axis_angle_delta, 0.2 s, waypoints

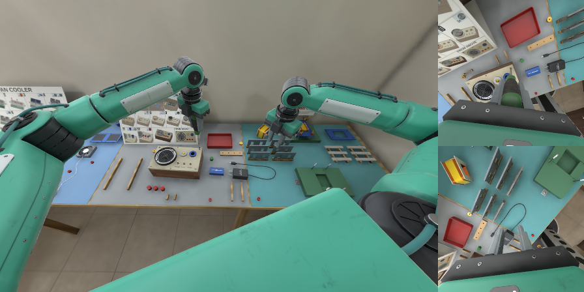R 424 -373 188, 0 0 -100, -94 -34 0, 30. L 581 -98 225, 1 0 -100, -83 -56 -1, 29. Base. Head -20 49. Camera 128 -30 615, 62 -23 -75, -34 -94 0

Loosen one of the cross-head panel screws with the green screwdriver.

right position: 0.0 0.0 0.0
left position: 0.0 0.0 -0.3; rotation: -0.02 -0.01 1.00 29.5; gripper: 0.0
base: 0.0 0.0 0.0
head: -0.1 0.0
